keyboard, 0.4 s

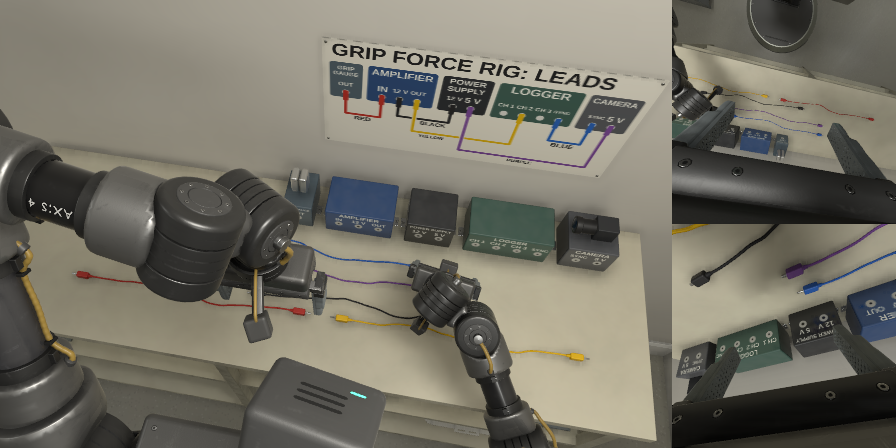R 218 1089 469, 22 80 56, -94 1 35, 110. L -85 688 266, 0 100 0, -98 0 18, 110. Base. Camera 1235, 0 88 47, 100 1 0

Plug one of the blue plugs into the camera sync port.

R> d3 f6 s6 k1 e3 j1
